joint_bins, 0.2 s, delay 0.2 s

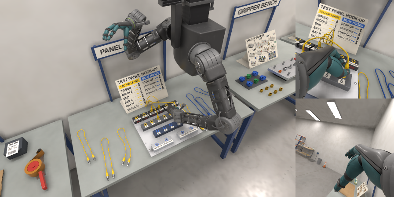R joints 59 12 -35 133 27 -82 47, 439 58 736, 47 60 -65, 63 28 72, 96, tips 15 -12 123, 21 106 124, 4 106 125, -13 107 122. L joints -15 39 -56 105 79 -31 -25, 87 -10 84, -58 -49 -65, -64 77 0, 1, tips 20 -36 124, 16 -59 125, 7 -45 63, -10 -43 56. Torso joints 567. Base. Camera 481 895 1109, -14 -72 -68, -96 27 -9

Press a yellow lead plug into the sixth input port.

128 128 128 128 128 128 128 255 128 128 128 128 128 128 128 128 128 128 128 128 118 129 135 127 159 134 76 0 127 128 128 128 128 128 128 128 128 128 128 128 128 128 128 128
